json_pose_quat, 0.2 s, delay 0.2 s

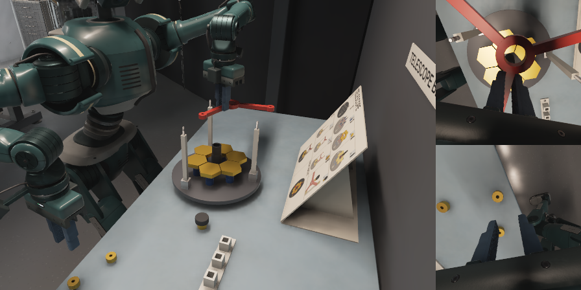R 194 -438 908, 0 -1 -100, -99 17 0, 30. L 367 21 1045, 0 1 -100, 91 -41 -1, 11. Base. Camera 622 -753 1382, -28 82 -50, 94 33 1
{"right": {"position": [0.194, -0.438, 0.908], "rotation": [0.004, 0.645, -0.764, 0.002], "gripper": 0.030}, "left": {"position": [0.367, 0.021, 1.045], "rotation": [0.005, -0.840, -0.542, 0.000], "gripper": 0.011}, "base": [0.000, 0.000, 0.000]}

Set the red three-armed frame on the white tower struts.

{"right": {"position": [0.193, -0.438, 0.909], "rotation": [0.003, 0.645, -0.764, 0.003]}, "left": {"position": [0.345, -0.043, 1.054], "rotation": [0.004, -0.864, -0.504, -0.001], "gripper": 0.000}}
